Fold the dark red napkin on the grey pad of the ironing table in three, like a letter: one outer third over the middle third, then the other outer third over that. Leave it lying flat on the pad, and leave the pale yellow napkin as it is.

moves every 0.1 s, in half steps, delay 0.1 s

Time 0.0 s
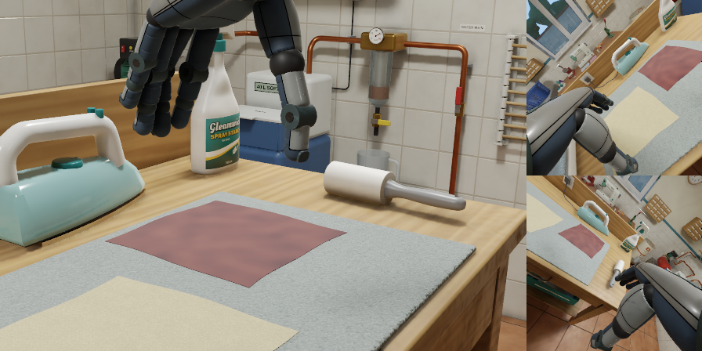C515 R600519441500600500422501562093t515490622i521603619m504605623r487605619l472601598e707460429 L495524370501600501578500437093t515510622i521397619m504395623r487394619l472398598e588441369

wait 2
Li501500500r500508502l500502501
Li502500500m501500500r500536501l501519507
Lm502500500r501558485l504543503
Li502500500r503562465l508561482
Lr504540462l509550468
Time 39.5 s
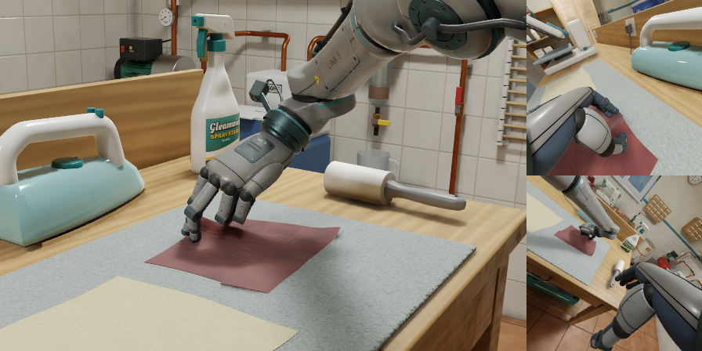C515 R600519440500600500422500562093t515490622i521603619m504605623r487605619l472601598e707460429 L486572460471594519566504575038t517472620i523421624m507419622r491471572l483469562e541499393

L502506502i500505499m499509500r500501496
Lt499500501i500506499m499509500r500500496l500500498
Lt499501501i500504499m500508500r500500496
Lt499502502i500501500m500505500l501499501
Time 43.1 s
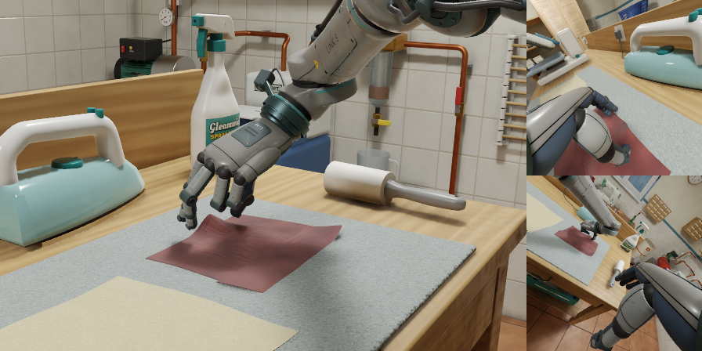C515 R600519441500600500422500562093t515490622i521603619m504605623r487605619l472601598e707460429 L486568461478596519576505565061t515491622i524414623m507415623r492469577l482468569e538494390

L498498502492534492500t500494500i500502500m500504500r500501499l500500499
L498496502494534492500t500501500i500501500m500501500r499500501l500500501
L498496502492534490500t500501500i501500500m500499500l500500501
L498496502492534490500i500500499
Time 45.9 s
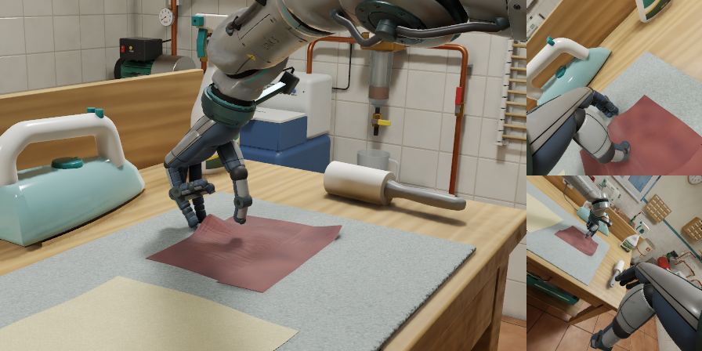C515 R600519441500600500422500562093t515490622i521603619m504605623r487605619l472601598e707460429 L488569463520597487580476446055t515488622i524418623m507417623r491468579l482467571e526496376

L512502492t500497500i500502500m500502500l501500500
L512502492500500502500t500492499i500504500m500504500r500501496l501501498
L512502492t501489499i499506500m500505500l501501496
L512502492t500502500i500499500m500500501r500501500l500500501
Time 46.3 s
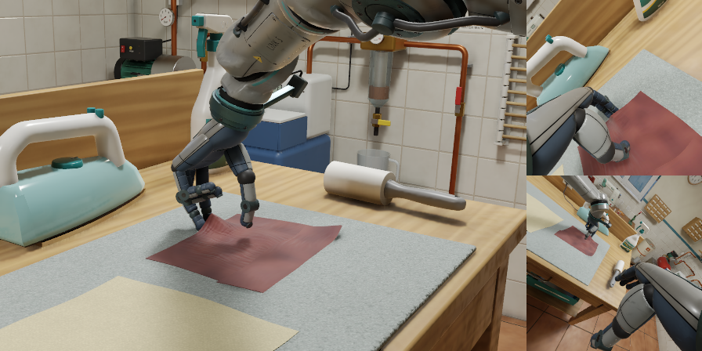C515 R600519441500600500422500562093t515490622i521603619m504605623r487605619l472601598e707460429 L490570462519597487581477446051t515485622i524419623m506419623r491468578l482468570e525495374

L512500490502500500500t500505501i500498500m500498500r500500502
L512500490l500499502
L512502490t500502500l500499501
L512502492500500502500
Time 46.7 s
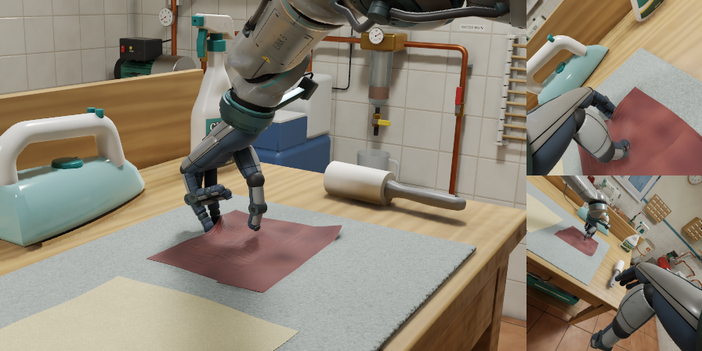C515 R600519441500600500422500562093t515490622i521603619m504605623r487605619l472601598e707460429 L493570460519597488581478445051t515485622i524419623m506419623r491469578l482468570e524493370

L512502492m500501500
L512502492i500501500
L512502492t500497500i500502500r500500499l501500500
L512502492500500500500t500492499i500504500m500504500r500501497l501501498
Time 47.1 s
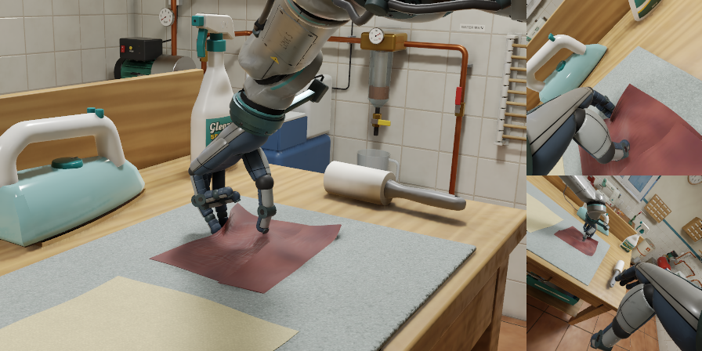C515 R600519441500600500422500562093t515490622i521603619m504605623r487605619l472601598e707460429 L495570458517598488581479445051t515485622i524419623m506419623r491469579l482467570e523491368

L508502494t501488499i500506500m500506500r500501496l502501496
Lt500502500i500499500m500501500r500499500l500500501
Lm500498501r500499501
L500500500t499508501m500496501l500499502
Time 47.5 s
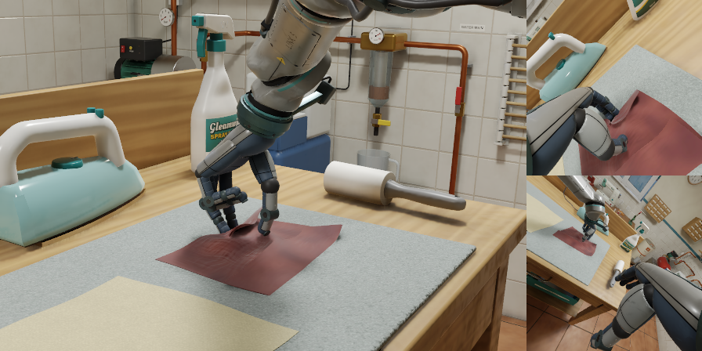C515 R600519441500600500422500562093t515490622i521603619m504605623r487605619l472601598e707460429 L497570457517598488581479445039t516477621i524424623m506423622r491469576l483468568e523491367

Li500497500l500499502
Lm500496500
Ll500500501
hold
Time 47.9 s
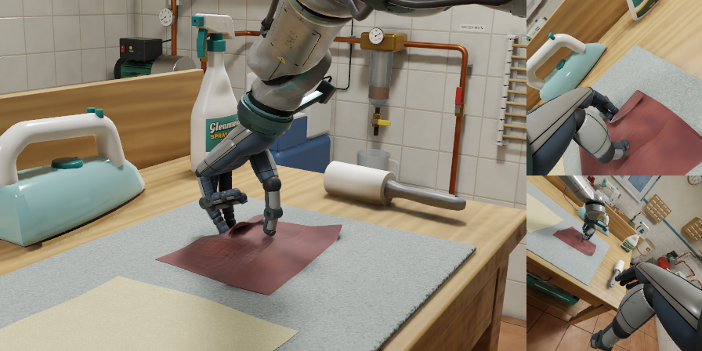C515 R600519441500600500422500562093t515490622i521603619m504605623r487605619l472601598e707460429 L497570457517598488581479445049t515485622i524420623m506421623r491468578l482468570e523491367

hold
hold
hold
hold
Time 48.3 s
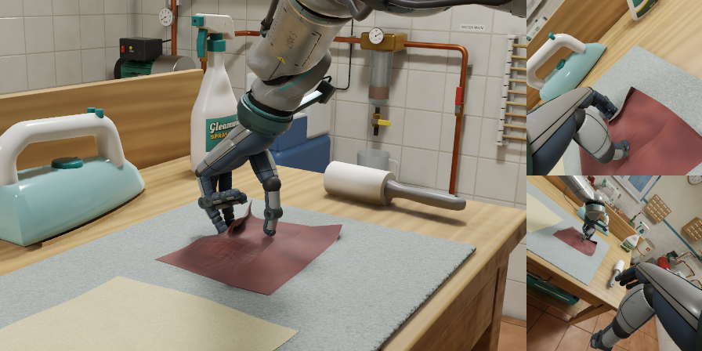C515 R600519441500600500422500562093t515490622i521603619m504605623r487605619l472601598e707460429 L497570457517598488581479445051t515485622i524420623m506420623r491468578l482468570e523491367

hold
hold
hold
L498502502502500504500t500499500m500500501
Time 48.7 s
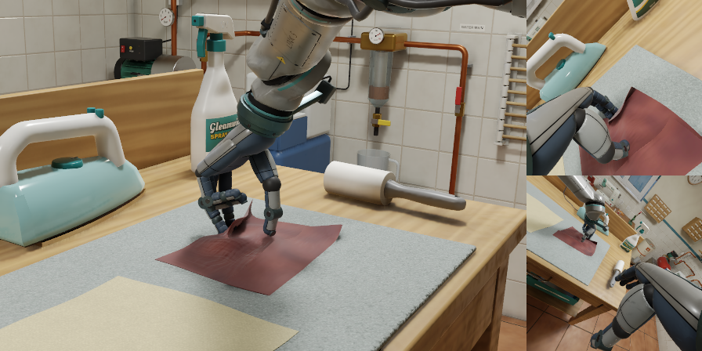C515 R600519441500600500422500562093t515490622i521603619m504605623r487605619l472601598e707460429 L497570457517598488581479445051t515485622i524420623m506420623r491468578l482468570e523491367

L496502502506502506500t501494499i500502500m500502500r500501499l501500499
L496502502506502506500t501490499i500505500m500504500r500501496l501501497
L496502502506500506500l502501496
L496502504506500508500t500490498i500506500m500505499r500501496l502501496
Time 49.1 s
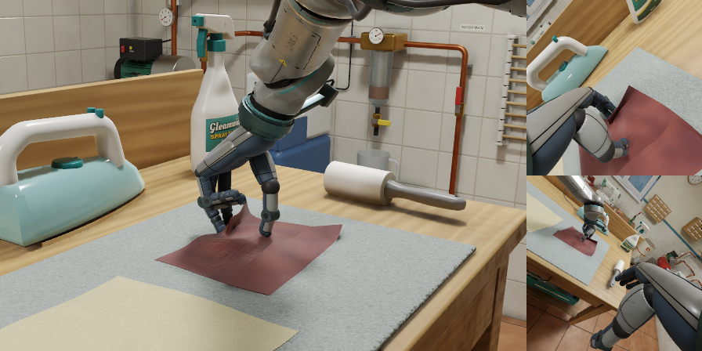C515 R600519441500600500422500562093t515490622i521603619m504605623r487605619l472601598e707460429 L496570457514599491581484444044t515480621i524422623m506422623r492469577l482468569e522490366

L494502504504500508500t500491498i500506499m500506499r500501496l502500496
L494502504504500508500t500492498i500506499m500506499r500501496l501501496
L494502506504500508500t499502502i500504500m500503501r500499504l499499506
L490500508504500504500t499503503i500501501m500503501
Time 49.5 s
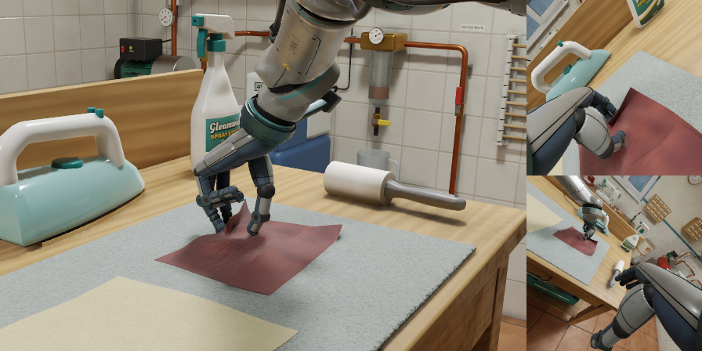C515 R600519441500600500422500562093t515490622i521603619m504605623r487605619l472601598e707460429 L495571458508600495582491444026t516469619i523429622m506428622r492470573l483469564e522490365

L488502508t499502502i500501501m500503501l499498507
Lt500498501i500504500m500504500
L498500502t500495500i500507500m500505500
Li500507499m500505500
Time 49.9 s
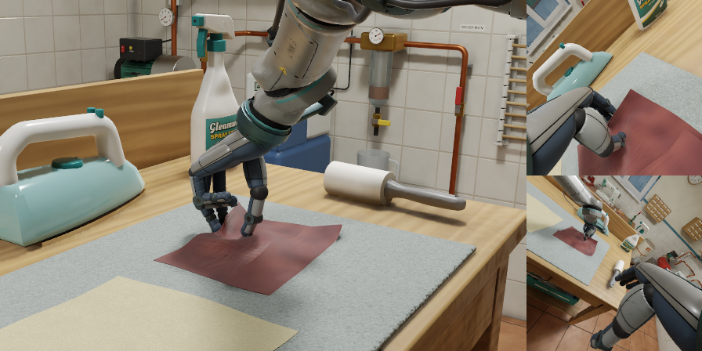C515 R600519441500600500422500562093t515490622i521603619m504605623r487605619l472601598e707460429 L493571460506600496582493444025t515472622i524431623m506432623r492469578l482468570e522491366

Lt500495500i500506499m500505500
Lt500496500i500505499m500505500
Lt500496500i500502500m500505500
Lt500496500m500505500
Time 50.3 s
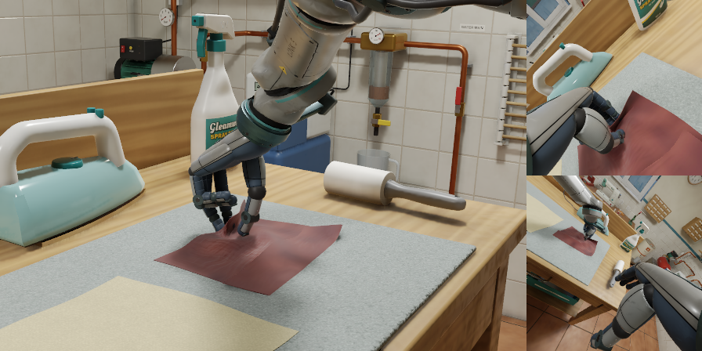C515 R600519441500600500422500562093t515490622i521603619m504605623r487605619l472601598e707460429 L493571460506600496582493444012t515466622i524440622m506438623r492469578l482468571e522491366

Lt500496500m500505500
L500496500498500502500t500496500i500503499m500505500
L502488500494500506500t500496500i500504499m500505500
L502484500492500508500t500495500i500502500m500505500
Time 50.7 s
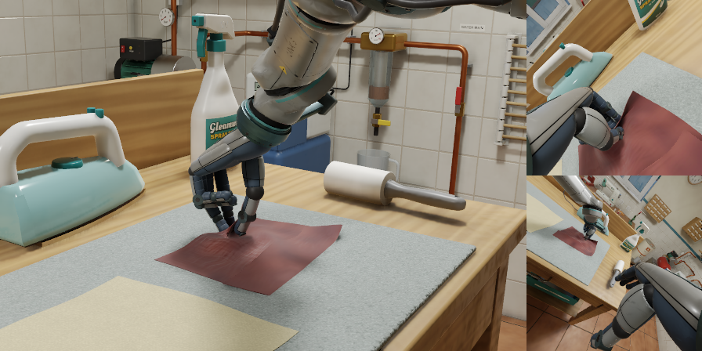C515 R600519441500600500422500562093t515490622i521603619m504605623r487605619l472601598e707460429 L493571460505600496582493444004t515462622i524441622m506444623r492469578l482468571e523491366

L504482500492500508500i500498501m500505500
L506484500492500510500t500495499i500499500m500506499
L508482500490500514500t500493499i500504499m500506499
L510482498490500514500i500503499
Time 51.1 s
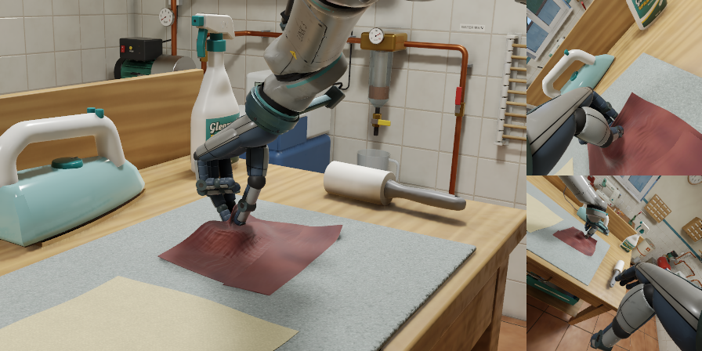C515 R600519441500600500422500562093t515490622i521603619m504605623r487605619l472601598e707460429 L494567459499599490583495444001t515460623i524441622m507447624r492469578l482468571e525487369

L510482496490502514500t500497498i500499500m499503498
L508488496492502512500t500498498i500503499
L504494498i500498501
hold
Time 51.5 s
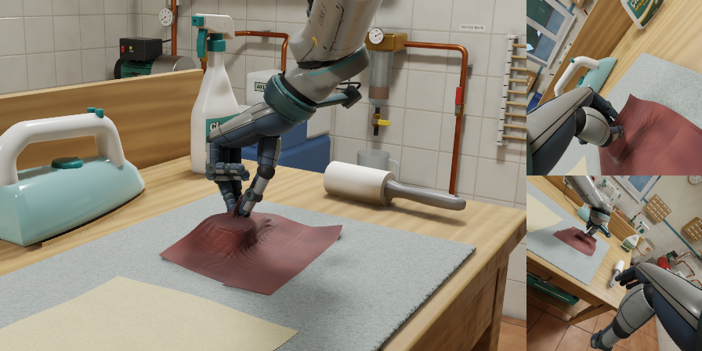C515 R600519441500600500422500562093t515490622i521603619m504605623r487605619l472601598e707460429 L495564458489598483583500444000t515460623i524443622m507447624r492469578l482468571e527484371

Lt500498499
Li500504499m500502499
hold
Li500505499
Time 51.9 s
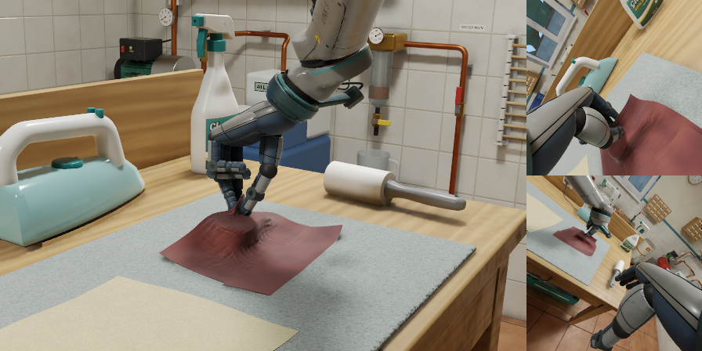C515 R600519441500600500422501562093t515490622i521603619m504605623r487605619l472601598e707460429 L495563458488598482583500444001t515461623i524441622m506448624r492469578l482468571e528483372

Li500504499
Lt500498499i500505498
Li500505498
Lt500496499i499501500m500503499
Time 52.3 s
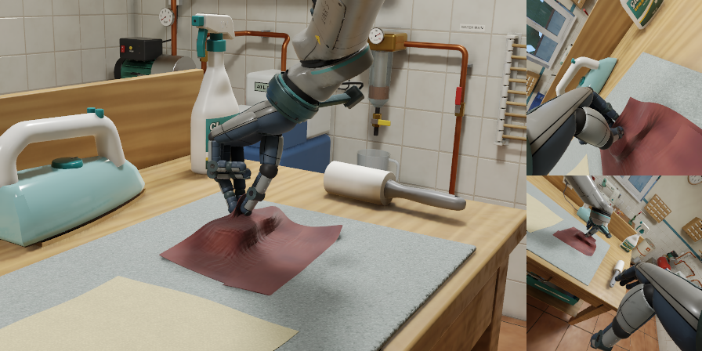C515 R600519441500600500422500562093t515490622i521603619m504605623r487605619l472601598e707460429 L495563458488598483583500444000t515461623i524447621m507448624r492469578l482468571e528483372

Lt501491497i498502500m499505498r500501498l501500499
Lt502487495i498504499m499507496r500501496l501501496
Lt502486494i498506498m499508496l502501496
Lr500501496l502501496
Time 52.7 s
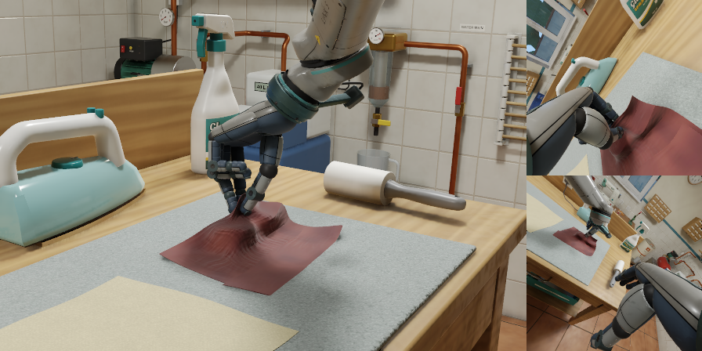C515 R600519441500600500422500562093t515490622i521603619m504605623r487605619l472601598e707460429 L495563458488598482583500444000t514461622i524448620m506448624r492469577l482468569e528483372

Lr500501496l502500496
Lr500501496l501501496
Lr500501496l501501496
Lr500501496l501501496
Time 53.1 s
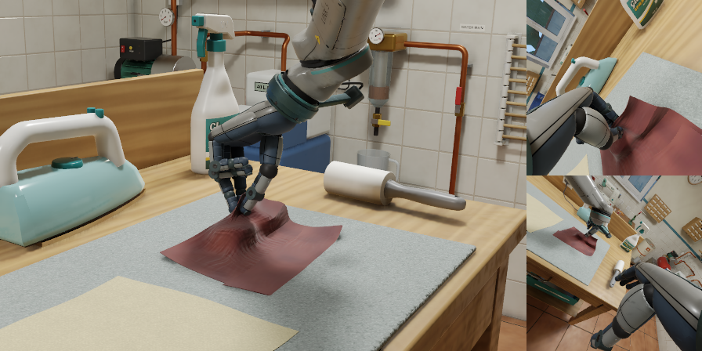C515 R600519441500600500422500562093t515490622i521603619m504605623r487605619l472601598e707460429 L495563458488598483583500444000t514461622i523448620m507448623r492470573l484469564e528483372

Lr500501496
Lr500501496l500500498
L502496500500498506500r500501496l500499498
L506488498500492512500r500500496e506492506
